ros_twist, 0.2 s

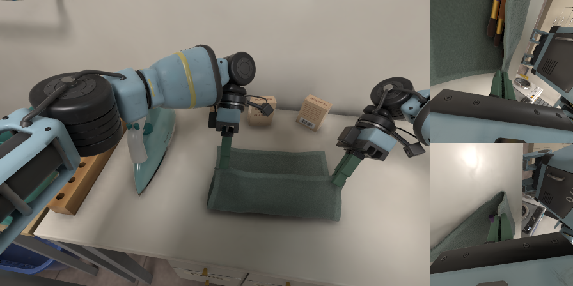R 484 -221 879, -64 43 -63, -70 0 71, 3. L 486 33 889, -69 0 -73, -73 0 69, 2. Base. Head 9 49. Camera 201 12 1281, 65 10 -75, 15 -99 0

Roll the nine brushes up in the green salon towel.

right_twist: {linear: {x: 0.017, y: 0.000, z: -0.047}, angular: {x: 0.01, y: 0.19, z: 0.00}}
right_gripper: {position: 0.000}
left_twist: {linear: {x: 0.021, y: -0.001, z: -0.054}, angular: {x: 0.00, y: 0.13, z: 0.00}}
left_gripper: {position: 0.004}
cmd_vel: {linear: {x: 0.000, y: 0.000}, angular: {z: 0.00}}
head: {pan: 0.00, tilt: 0.00}
